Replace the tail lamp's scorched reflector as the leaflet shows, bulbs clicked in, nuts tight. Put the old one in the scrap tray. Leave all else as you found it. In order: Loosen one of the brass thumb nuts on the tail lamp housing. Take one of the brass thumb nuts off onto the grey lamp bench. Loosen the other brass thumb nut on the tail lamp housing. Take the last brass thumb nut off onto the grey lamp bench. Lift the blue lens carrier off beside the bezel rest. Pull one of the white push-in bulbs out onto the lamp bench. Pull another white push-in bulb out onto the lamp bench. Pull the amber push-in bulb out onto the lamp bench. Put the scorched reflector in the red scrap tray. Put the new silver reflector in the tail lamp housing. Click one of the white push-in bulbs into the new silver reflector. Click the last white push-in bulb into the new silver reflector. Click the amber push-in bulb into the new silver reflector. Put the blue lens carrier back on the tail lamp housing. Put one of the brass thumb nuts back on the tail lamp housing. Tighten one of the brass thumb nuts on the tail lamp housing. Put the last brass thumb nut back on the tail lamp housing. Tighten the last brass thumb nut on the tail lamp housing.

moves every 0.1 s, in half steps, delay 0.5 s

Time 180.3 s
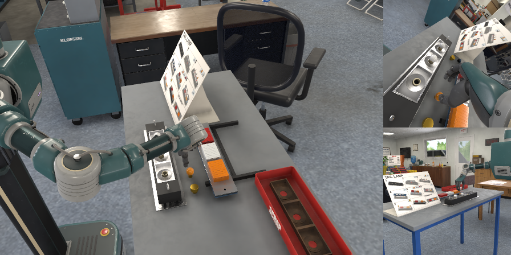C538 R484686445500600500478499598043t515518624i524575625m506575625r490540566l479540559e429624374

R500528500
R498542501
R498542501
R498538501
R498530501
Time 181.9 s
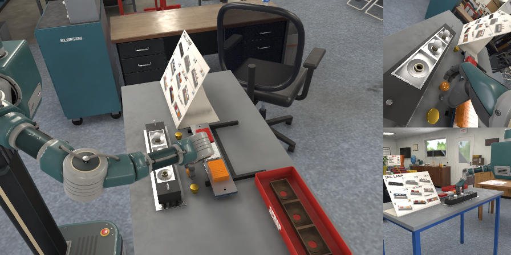C538 R487697443500600500478500598034t515522624i524571625m506571625r490540566l479540559e430629377

Rt502521492m499490496r500500497
Rt502521493i499487496m500489496r500500497l501501498
R497496502l501501498
R497478502t501514496i499490498m500493498r500500497l501501498
R498456501i498491498l500500498
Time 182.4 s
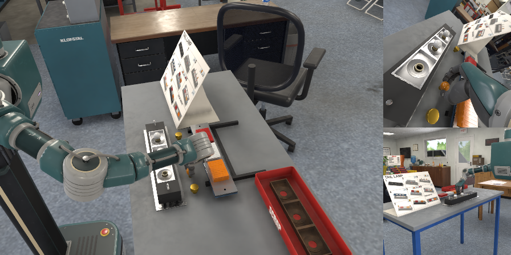C538 R487697443500600500478500598019t515531623i523565625m506564624r490540564l479540557e430629377

R496430501r500501497l500500498e500468486
R489420498l500500498e498460480
R461428493500498500500e485460462
R430450488r500501498l500501498
R407476482
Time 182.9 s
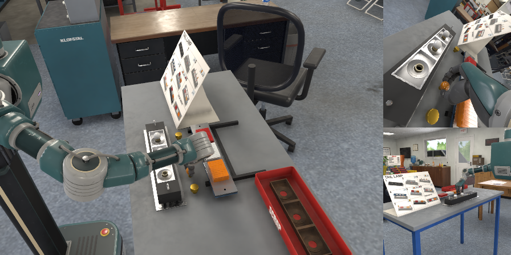C538 R487693443500600500478500598019t515530624i524565625m506564624r490540560l479541554e429628377

R404494482t501517494i499490497m500493497
R426516488t501520493i499489496m500491496r499501499
R455530495t501521493i499488496
R481526501t501518494i499489497m500492497
Rt501514496i499492498m500494498r500501499
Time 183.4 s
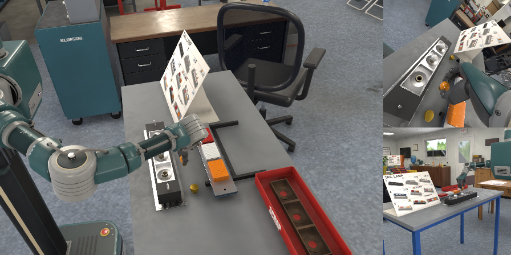C538 R478679441500600500477500597019t515530624i523565625m506564624r490542557l479541551e424620365

hold
Rr500501500
hold
hold
hold
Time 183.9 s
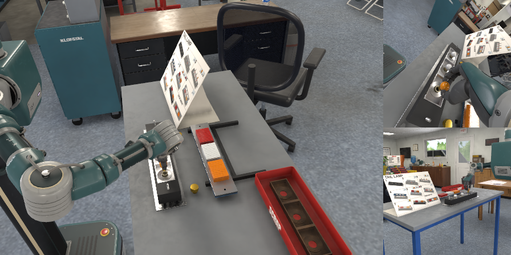C538 R465683439500600500477500597019t515530624i524564625m506564624r490543556l478542551e418621359

R500498500
hold
hold
R497500502499500498500
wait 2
R497506502t502519494i498489497m500491497
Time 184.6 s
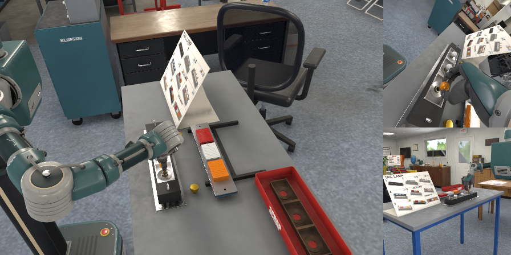C538 R465683438500600500477500597019t515530624i524564625m506564625r490543556l478542551e418621359

R497512502t502520493i498489496
R495516503t502522493i498487496m500489496
R498514504m499489496
R498514504
R498514501
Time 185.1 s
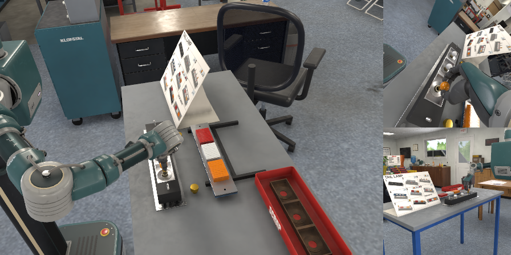C538 R465683438500600500477500597019t515530624i524564625m506564625r490543556l478542551e418621359

hold
hold
hold
R498504501
R498510501
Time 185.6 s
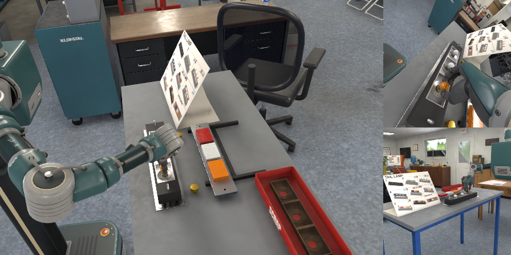C538 R465687439500600500477500597018t515530624i524564625m506563625r490543556l478542551e418623359

R497512502e502500503
R497510502t503522492
Rt504524491i497487495
Rt504527490i497485495m500488495
R497500500t505531487i497484494m500487494
R498498501t505532487i497483494m500486494
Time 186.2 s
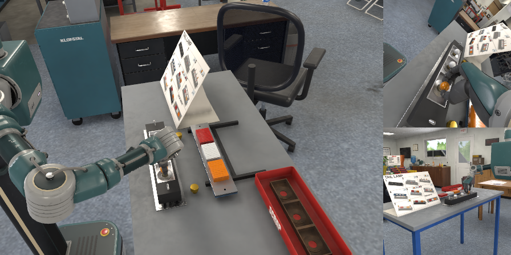C538 R465689439500600500477500597018t515530624i524564625m506563625r490543556l478542551e418624360

R497496502
hold
Rt504525491i498486496m499489496r500500499
Ri498486495m499489495
Rt504522492i498488496m499490496
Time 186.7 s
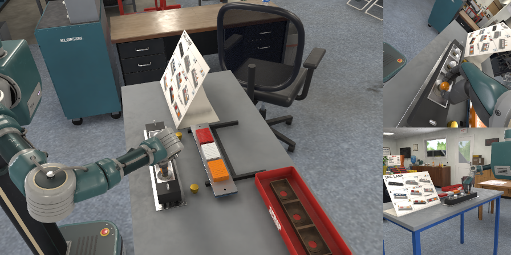C538 R465690439500600500477500597018t515530624i524563625m507563625r490543556l478542551e418623360

R498500501
R498502501t504525491i498487495m500489495
R497504502t502513497i499493498m500494498
Rt500499500i500499500m500499500
Rt500499500i500501500m500501500
R497504500t500499500i500502500m500502500
Rt500499500i500503500m500503500
Rt500498500i500503500m500503500
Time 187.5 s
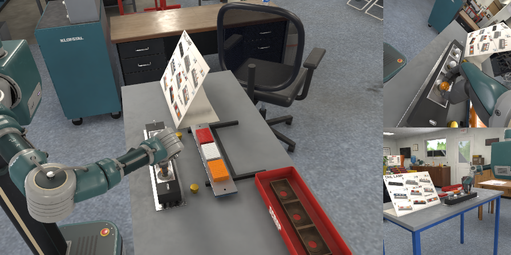C538 R465690439501600500477500597020t515529624i524564625m506563625r490543555l478542550e418623360

Rt500492500i500508500m500509500r500498504l500499503
Rt501491500i500509500m500510500r500499503
Rm500507500r500498507l501498506
Rr500499504l500499503
hold
Rr500500502l500500502
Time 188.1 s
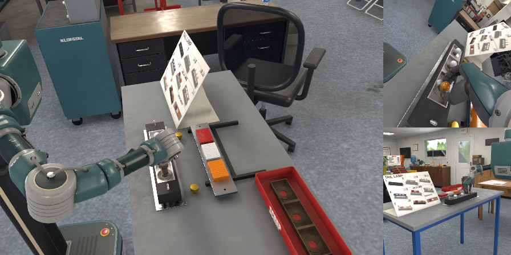C538 R465690438500600500477500597026t514526624i524567625m506567625r490543556l478542551e418624360

R497486502r500500502
R497466502r500500502
R501452504500502500500t500495500i499505500m501506500r500500502l501500502
R505454507500506500500t500489500i499511500m501511500r500500502
R520468515500522500500t500484500i500515500m500516500
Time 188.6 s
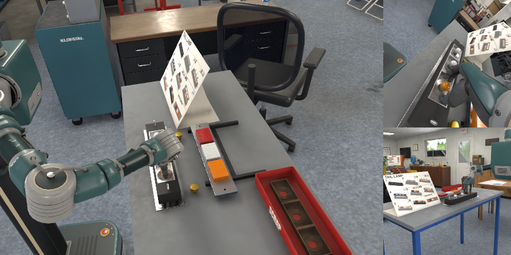C538 R465690438500600500477500597042t515518624i524576625m506575625r490541562l478540556e418623360

R541484527500546500500t500482500i500517500m500517500e509486506
R559496539500568500500t500485500i500515500m500515500e519486516
R569500547500582500500i500509500
R574502550499586498500
R574502550500586497500
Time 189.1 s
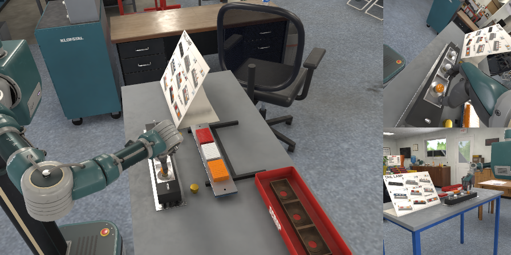C538 R467682440500600500483500599062t515508625i524586626m507586625r490541566l479539559e418620359

R574502550500586497500e536502548
R574502550500586497500e540514560
R576504552500588497500
R576504552500590497500
R564512546500578497500
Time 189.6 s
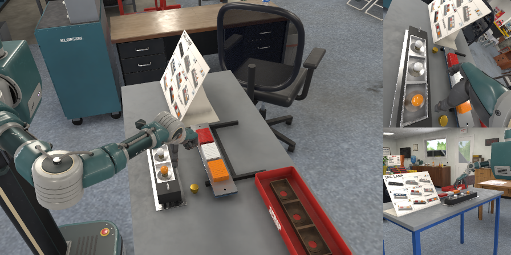C538 R486682451499600499553501584092t515493625i524600626m507600625r490541566l479539559e425617366

R543524531499552498500
R523530516499528498500
R506520505
hold
hold
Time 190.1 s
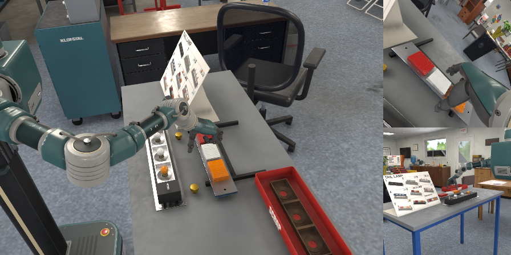C538 R502683462499600500594501535092t515493625i524600626m507600625r490541566l479539559e435621384

hold
R497518502
R497538502499500498500
R497550502
R498548501e499522513
